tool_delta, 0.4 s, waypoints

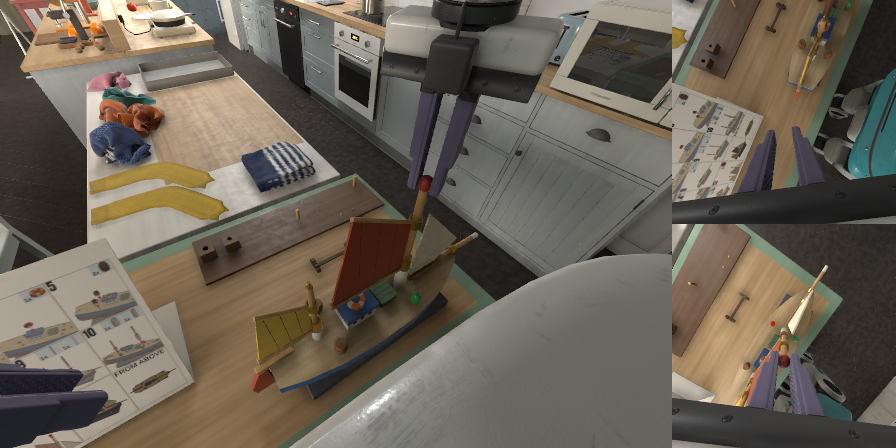R 113 214 275, 3 100 2, 84 -1 -54, 17. L -214 258 50, 13 96 25, 89 0 -45, 24. Base. Head -32 47. Camera 577, 0 73 68, 100 0 0

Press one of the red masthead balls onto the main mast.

R500500507500500500483 L500500500 B500500500 E500500
